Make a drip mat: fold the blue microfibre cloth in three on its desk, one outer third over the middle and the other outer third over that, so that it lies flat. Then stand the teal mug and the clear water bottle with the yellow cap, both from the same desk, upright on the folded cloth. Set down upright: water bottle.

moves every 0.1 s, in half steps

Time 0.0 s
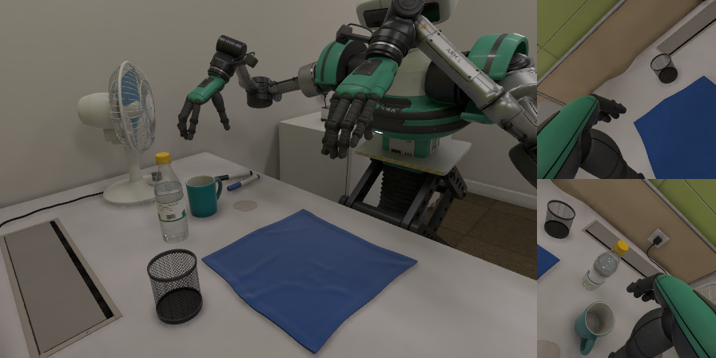C523 R459555457500600500427501432096t515488623i521606624m504606625r487607622l472604602e490545548 L535543384500600501573500569096t515512623i521394624m504394625r487393622l472396602e611547369

hold
R500502500 L500502500
Re506490505 Le510494503
Re509480509 Le517486506
Re513470511 Le525478509
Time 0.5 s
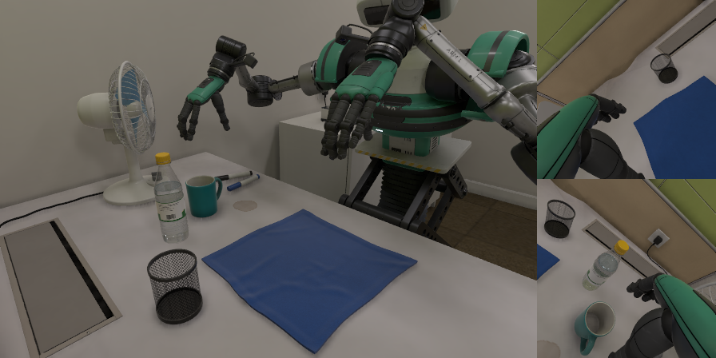C523 R458556456500600500427501432096t515488623i521606624m504606625r487607622l472604602e491543549 L534543384500600500573500569096t515512623i521394624m504394625r487393622l472396602e613546369

Re513472511 Le525480511
R502500500e513472509 L502500500e523480509
R500500500e509480507 L500500500e517484508
Re506488503 Le510490503
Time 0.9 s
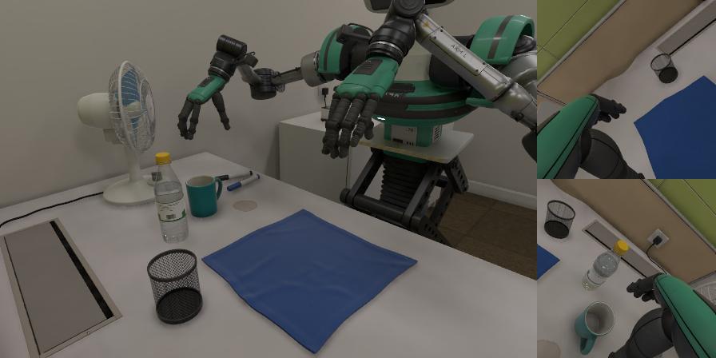C523 R459555457500600501426501432096t515488623i521606624m504606625r487607622l472604602e493538551 L535542384500600500573500569096t515512623i521394624m504394625r487393622l472396602e617542371

hold
hold
hold
hold
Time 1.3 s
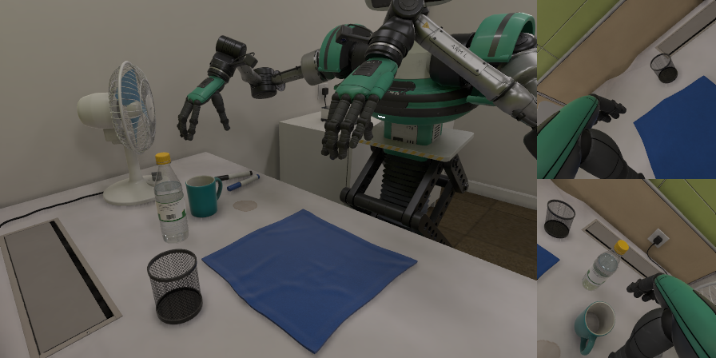C523 R458556457500600501426501432096t515488623i521606624m504606625r487607622l472604602e493538551 L535543384500600501573500569096t515512623i521394624m504394625r487393622l472396602e618541371

R504498500m500499500 L502498500m500501500r500501500
R510504497t500506501i500494501m500494500r500494500l500496502 L504506502t500494501i500506501m500506500r500506500l500504502
R519512494t500511501i500489501m500488500r500488500l500491504 L508516503t500489501i500511501m500512500r500512500l500509504e519496494
R536526486500498500500t500512501i500488501m500488500r500488500 L514534503500502500500t500488501i500512501m500512500r500512500l500507504e535496492
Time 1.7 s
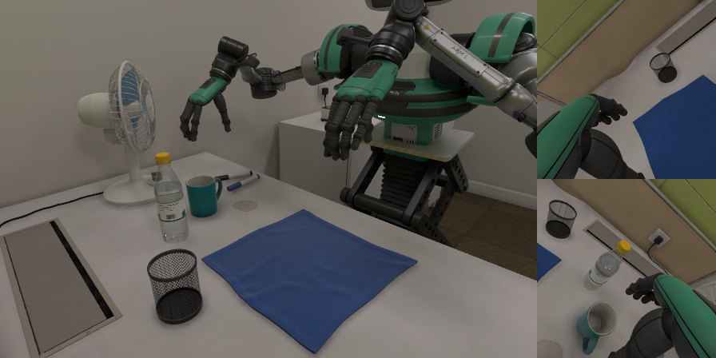C523 R460557456500600501426501432089t515494624i521598626m504599625r488600622l472599605e494538551 L535544384500600500573500569090t515506624i521402626m504401625r488400622l472401605e619541371

R553538480t500512500i500488500m500488500r500488500l500496502 L519548506500504500500t500488500i500512500m500512500r500512500l500504502e547506495
R571550473500498500500t500512500i500489500m500488500r500488500l501494503 L527566509500504500500t500488500i500511500m500512500r500512500l501506503e554520502
R584560471500498500500t500512500i500490500m500488500r500488500l501489503 L531576511500504500500t500488500i500510500m500512500r500512500l501511503
R590566467498496500500t500512500i500489500m500488500r500488500l501485502 L533584512500506500500t500488500i500511500m500512500r500512500l500515502
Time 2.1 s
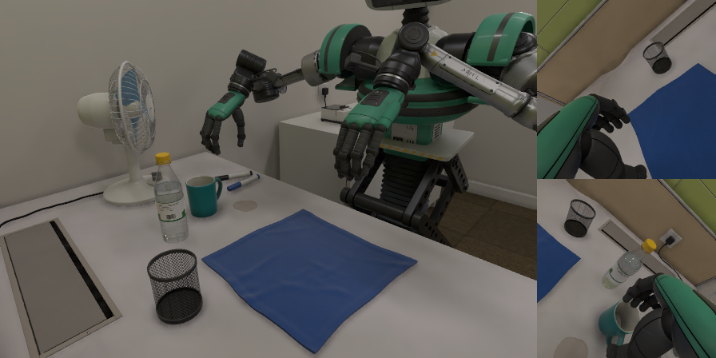C523 R474567451500600501427500431059t515510624i521584626m504583625r488584622l473590609e495542550 L540557386500600500574500567059t515490624i521416626m504417625r488416622l473410609e630544371

R590566465t500504500i500498500m500499500r500495500l500491500 L533584512502506500500t500496500i500502500m500501500r500505500l500509501
R590566467500496500500t501518497i500491499m500496499r500496500l500494500 L533586512502506500500t501482497i500509499m500504499r500504500l500506500
R590564467t500501500i500496500m500497500l500498500 L535588512500506500500t500499500i500504500m500503500l500502500
R588564467500498500500t500503500i500496500m500497500l500498500 L537590512t500497500i500504500m500503500l500503500
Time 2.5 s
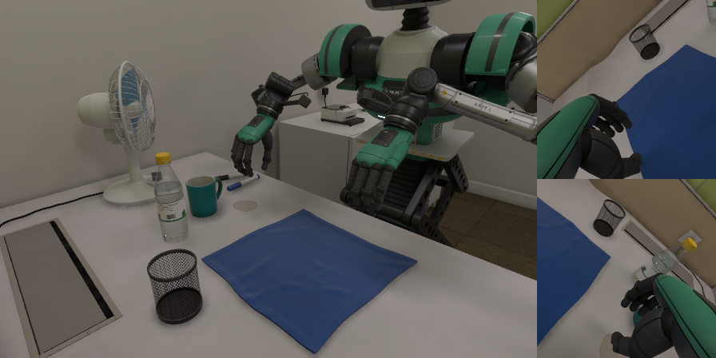C523 R492581445500600500429500430037t516523623i521574625m504577625r488577622l473579609e497552545 L547575388500600500577500563037t516477623i521426625m504423625r488424622l473421610e643548374

R586560467498498500500t499495501i500501500m500498500 L539588514500504500500t499505501i500499500m500502500
R584558471m500499500 L537582514500504500500m500501500
R579552472500498500500t500498500 L535572512
R575550474 L531562511500502500500
